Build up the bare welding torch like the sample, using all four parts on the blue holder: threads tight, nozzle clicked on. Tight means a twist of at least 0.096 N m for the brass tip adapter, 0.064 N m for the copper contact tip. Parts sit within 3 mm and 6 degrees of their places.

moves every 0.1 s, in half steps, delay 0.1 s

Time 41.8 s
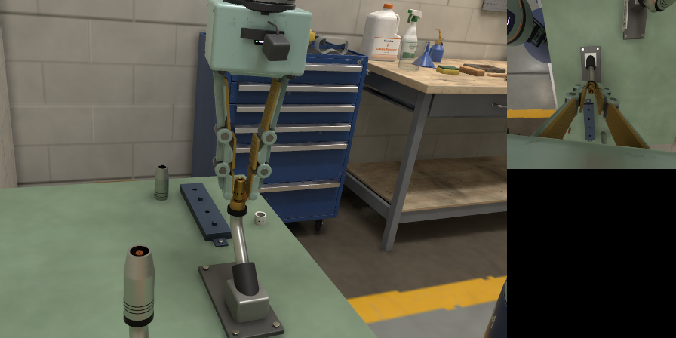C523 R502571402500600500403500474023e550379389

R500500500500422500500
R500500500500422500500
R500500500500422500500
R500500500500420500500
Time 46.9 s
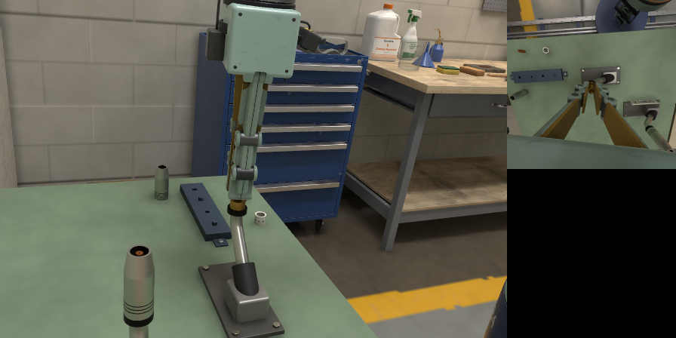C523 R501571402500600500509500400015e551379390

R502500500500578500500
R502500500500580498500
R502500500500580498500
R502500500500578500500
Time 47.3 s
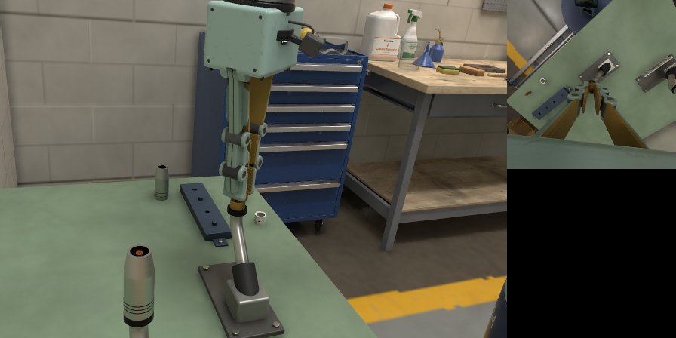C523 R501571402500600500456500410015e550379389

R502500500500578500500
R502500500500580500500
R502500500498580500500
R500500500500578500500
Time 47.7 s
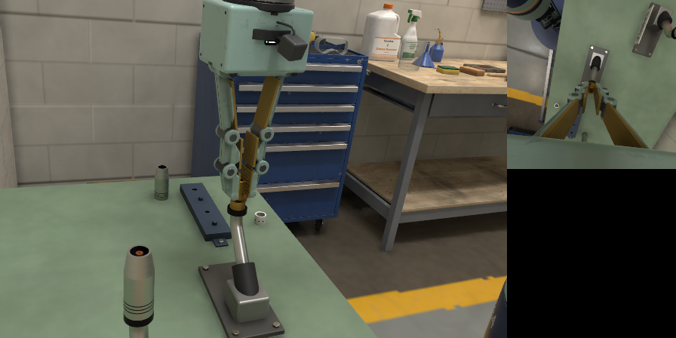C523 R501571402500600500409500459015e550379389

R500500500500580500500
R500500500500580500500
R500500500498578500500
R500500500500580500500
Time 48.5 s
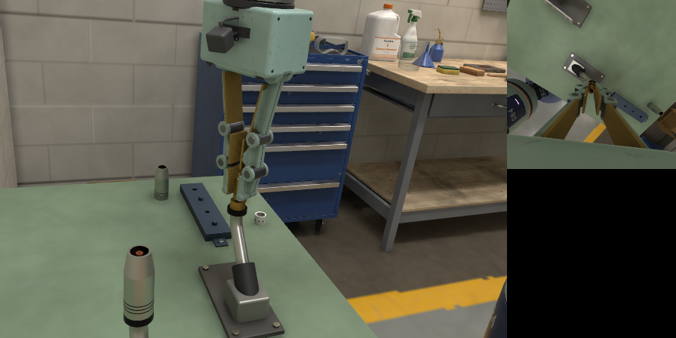C523 R502571402500600500431500572015e550379390

R500500500500580500500
R500500500500580500500
R500500500500570500510
R500500500500540500508
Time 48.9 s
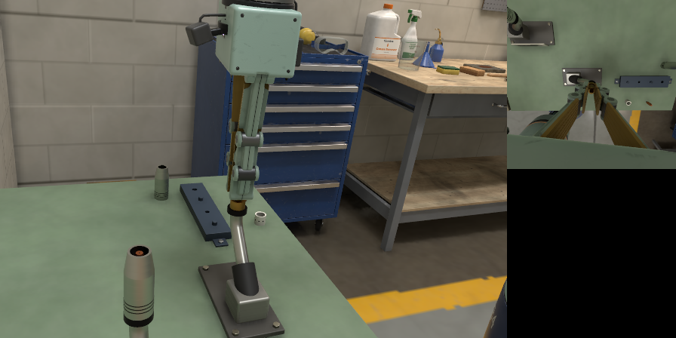C523 R502571402500600500486500599015e550379390

R500500500500504500500
R500500500500462500500
R500500500500432500500
R500500500500420500500
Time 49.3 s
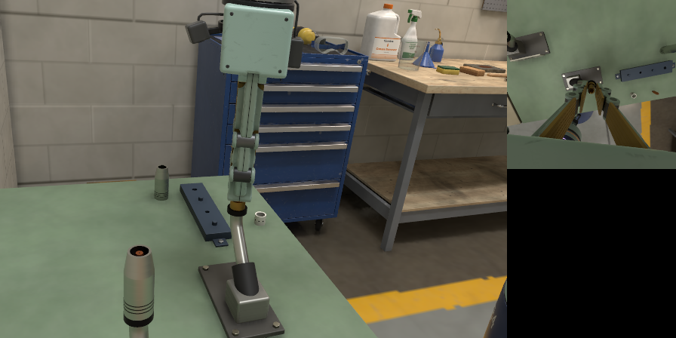C523 R502571402500600500497500600023e550379390

R500500500500420500500
R500500500500420500500
R500500500500420500500
R500500500500422500500
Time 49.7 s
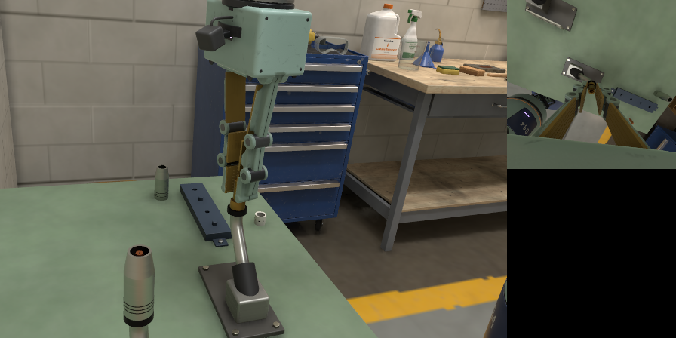C523 R502571402500600500435500576023e550379389

R500500500500422500500
R500500500500420500500
R500500500498420500500
R500500500500420500500
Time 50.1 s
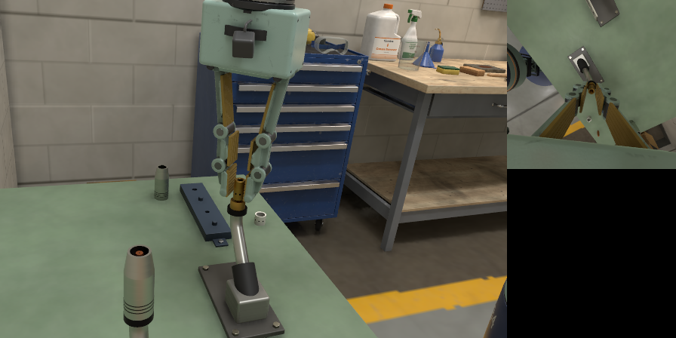C523 R502571402500600500403500524023e550379389

R500500502500422500500
R500500500500422500500
R500500500500420500500
R500500498500420500500
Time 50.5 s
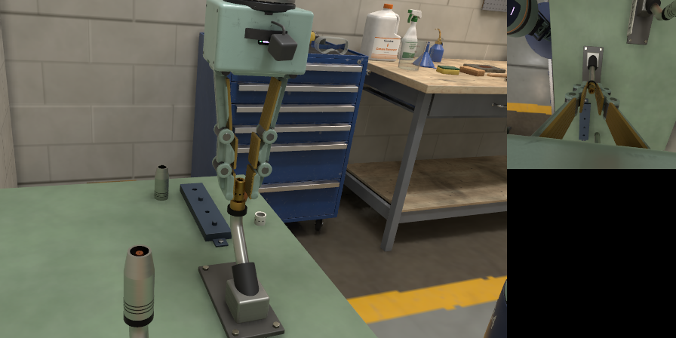C523 R501571402500600500407500464023e550379390

R500500500500422500500
R500500500500420500500
R500500500500422500500
R500500500500422500500
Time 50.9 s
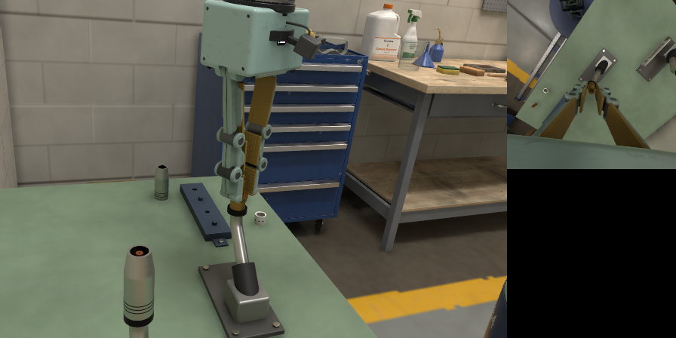C523 R501571402500600500445500416023e550379390

R500500500500420500500
R500500500500420500500
R500498500500420500500
R500500500500422500500
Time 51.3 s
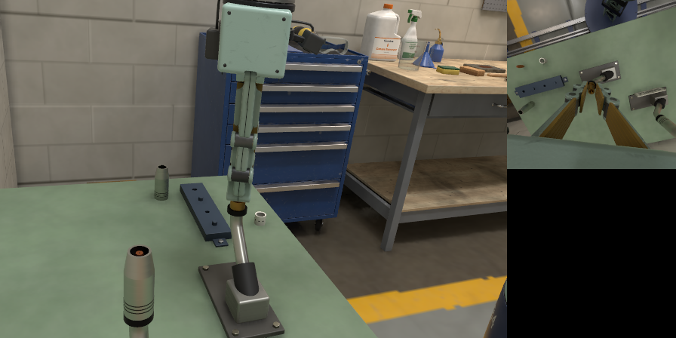C523 R502571402500600500504500400023e550379390

R500500500500422500500
R500500500500420500500
R500500500500420500500
R500500500500422500500
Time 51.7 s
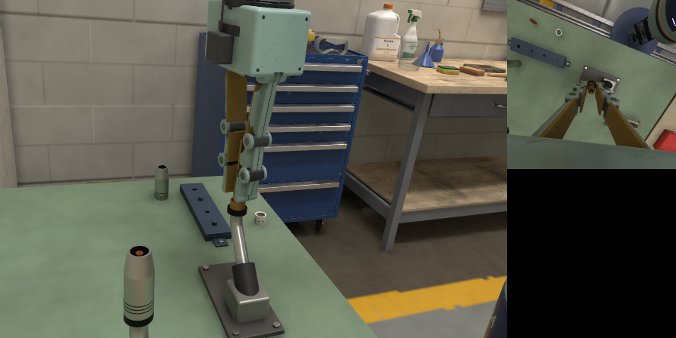C523 R502571402500600499561499421023e550379390

R500500500500422500500
R500500500500420502500
R500500500500420502500
R500500502500422500500
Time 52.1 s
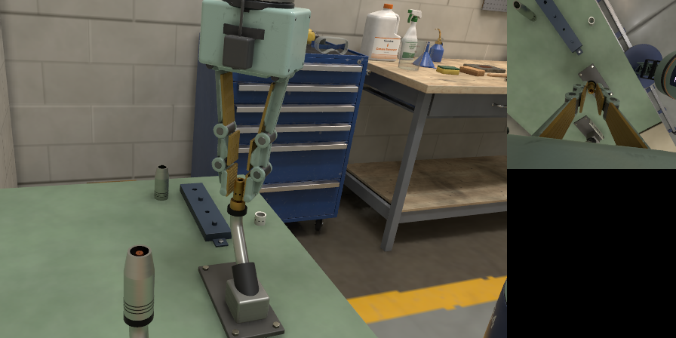C523 R502571402500600500596500471023e551379390

R500500500500422500500
R500500500500422500500
R500498500500420500500
R500500500500420500500
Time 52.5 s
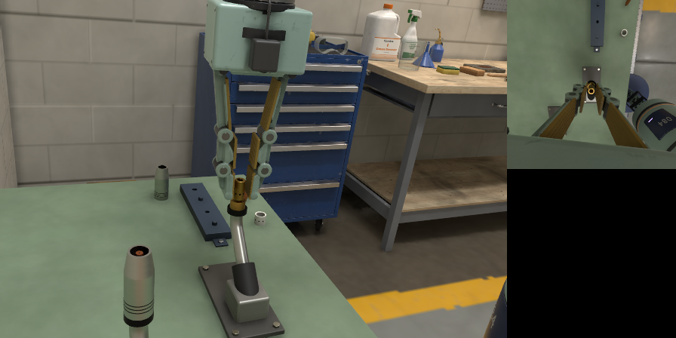C523 R502571402500600500595500531023e550379390

R500500500500422500500
R500500500500422500500
R500500500500436500486
R500500500500464500500
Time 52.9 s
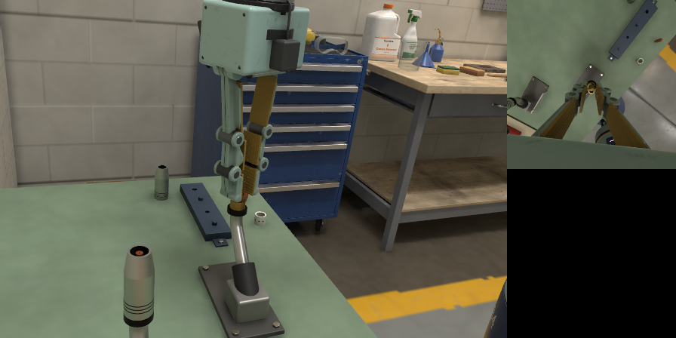C523 R502571402500600500560500580023e551379390

R500500500500488500500
hold
hold
hold
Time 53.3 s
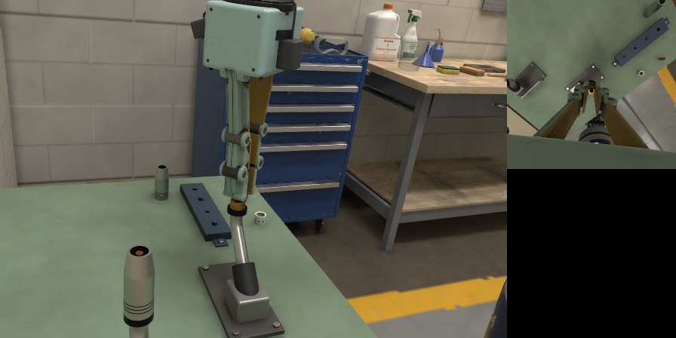C523 R502571402500600500545500589015e550379390

R500500500500500500504
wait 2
R500500500500536500500
R500500500500570500500
R500500500500578500500
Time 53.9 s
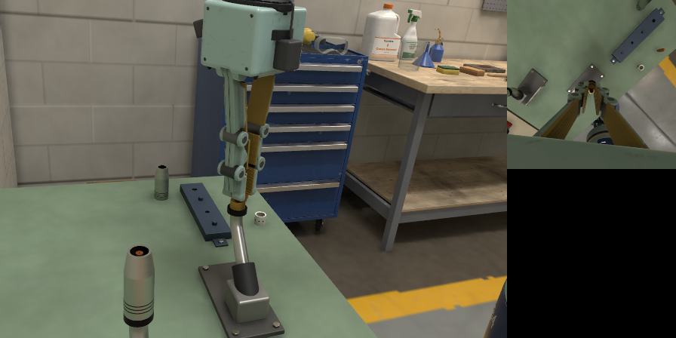C523 R502571402500600500562500579015e550379390

R500500502500578500500
R500500502500580500500
R500500502502580500500
R500500500502578500500
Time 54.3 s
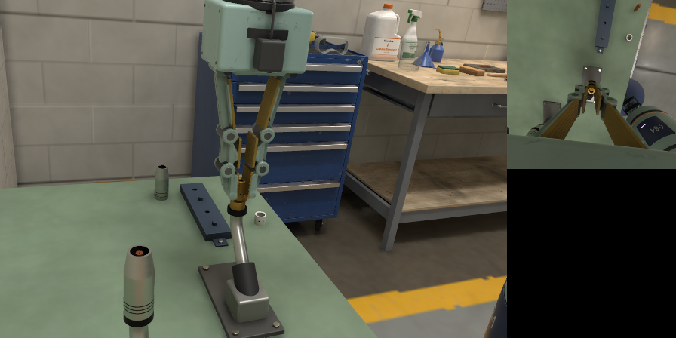C523 R502571402500600499593500536015e550379390

R500500500500578500500
R500500502498580500500
R500500502500580500500
R500500502502580500500
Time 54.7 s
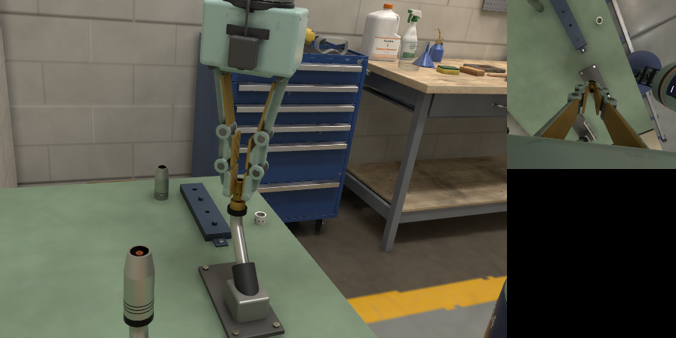C523 R501571402500600499597500475015e550379390

R500500502502578500500
R500500502500578500500
R502500500500580500500
R502500500500580500500
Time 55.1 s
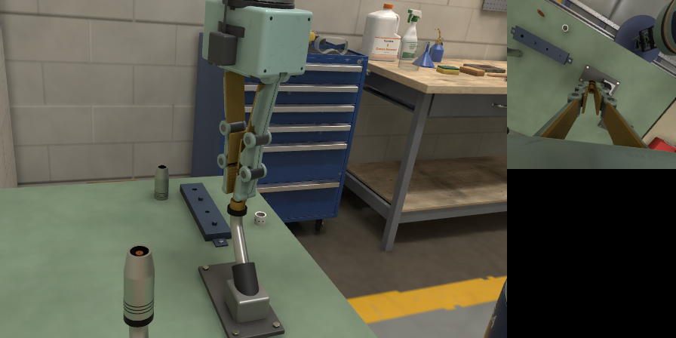C523 R501571402500600500559500419015e550379390

R502500502500580500500
R502500502500580500500
R502500500500578500500
R502500500500578498500
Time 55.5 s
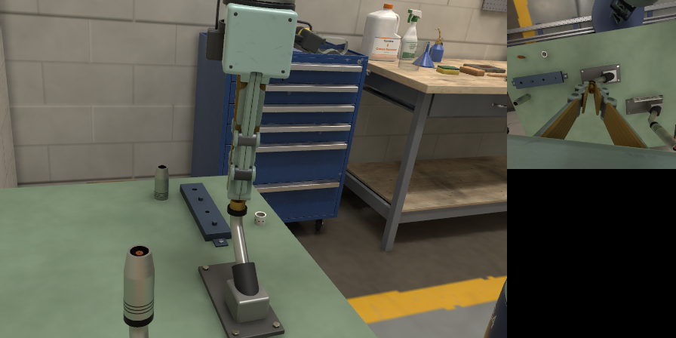C523 R501571402499600500501500400015e551379390

R502500500500580498500
R502500500498580500500
R502500500500580500500
R502500500500580500500
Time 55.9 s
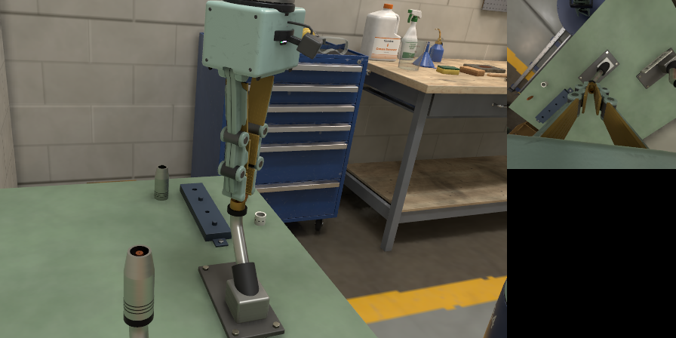C523 R501571402500600500443500418015e550379390

R502500500500580500500
R502500500500580500500
R500500500500578500500
R500500500498578500500
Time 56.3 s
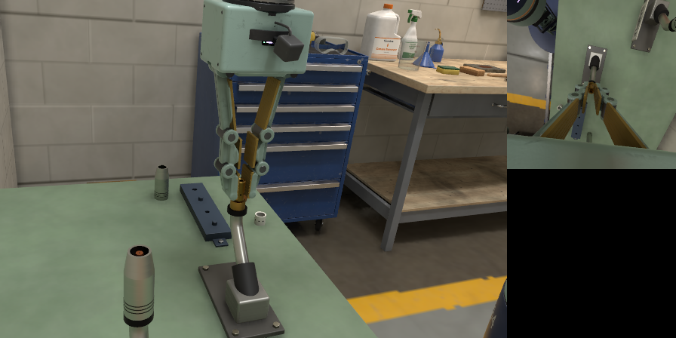C523 R501571402500600501406500466015e550379389

R500500500498580500500
R500500500500580500500
R500500500500580500500
R500500500500580500500
